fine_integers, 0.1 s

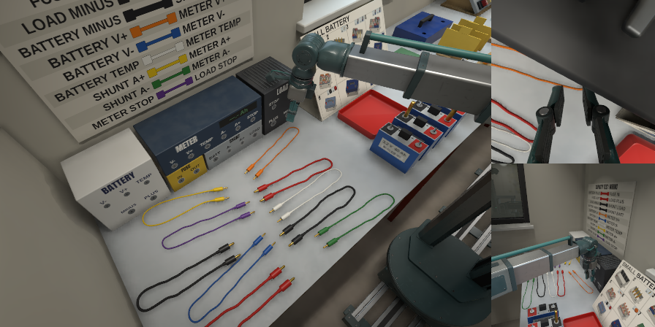R 352 -685 92, 6 -10 -99, -85 -53 0, 24. Base. Camera 850 -234 700, -33 -51 -80, -79 61 -6
35153,-68481,9217,26952,-14925,1597,2367,0,0,0

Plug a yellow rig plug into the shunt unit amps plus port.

32977,-68752,4617,24952,-17613,1665,2367,-1,0,0
